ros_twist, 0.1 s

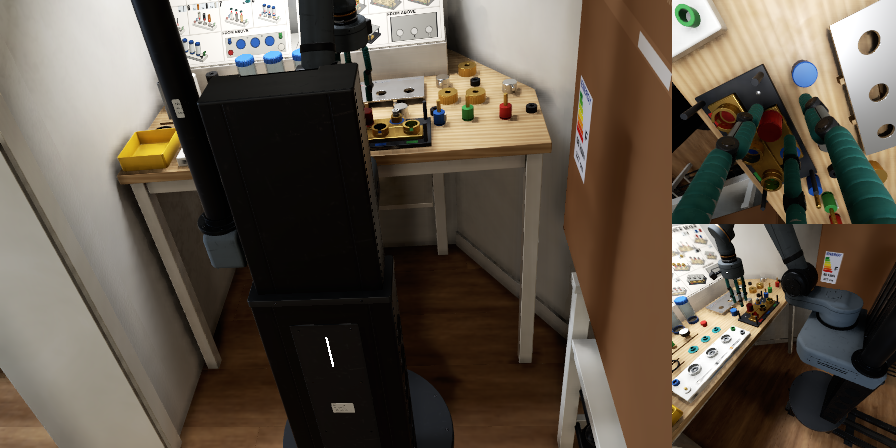R 546 -18 909, 0 -1 -100, 95 31 0, 52. Base. Camera -930 -234 1632, 78 18 -60, 11 -98 -15

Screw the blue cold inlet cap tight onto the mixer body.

twist: {linear: {x: 0.041, y: 0.025, z: 0.001}, angular: {x: 0.02, y: -0.01, z: 1.84}}
gripper: {position: 0.052}
cmd_vel: {linear: {x: 0.000, y: 0.000}, angular: {z: 0.00}}
